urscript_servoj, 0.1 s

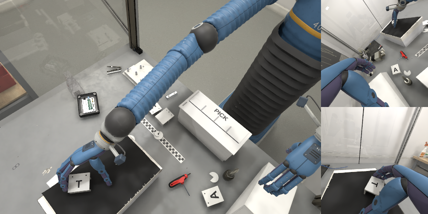R joints 81 7 -45 28 26 -45 67, 1189 -177 140, 42 38 -83, 79 -61 13, 115, tips 15 -22 140, 23 107 142, 6 107 142, -10 107 138. L joints 56 16 -19 108 22 -116 25, 766 187 253, 0 0 -100, -100 0 0, 116, tips 15 27 139, 23 -111 142, 6 -111 142, -11 -112 137. Torso joints 324. Camera 1140 43 851, -38 -32 -87, -72 69 5
servoj([1.4081, 0.1267, -0.7851, 0.4923, 0.4464, -0.7912, 1.1754]) # right
rq_move(4) # right
set_thumb([0.015, -0.022, 0.140]) # right
set_index([0.023, 0.107, 0.142]) # right
set_middle([0.006, 0.107, 0.142]) # right
set_ring([-0.010, 0.107, 0.138]) # right
servoj([0.9769, 0.2824, -0.3363, 1.8855, 0.3870, -2.0237, 0.4446]) # left
rq_move(0) # left
set_thumb([0.015, 0.027, 0.139]) # left
set_index([0.023, -0.111, 0.142]) # left
set_middle([0.006, -0.111, 0.142]) # left
set_ring([-0.011, -0.112, 0.137]) # left
set_torso([0.324])

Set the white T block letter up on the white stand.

servoj([1.4105, 0.1231, -0.8157, 0.5340, 0.4068, -0.8898, 1.1965]) # right
rq_move(25) # right
set_thumb([0.015, -0.017, 0.142]) # right
set_index([0.023, 0.103, 0.142]) # right
set_middle([0.006, 0.104, 0.142]) # right
set_ring([-0.010, 0.103, 0.138]) # right
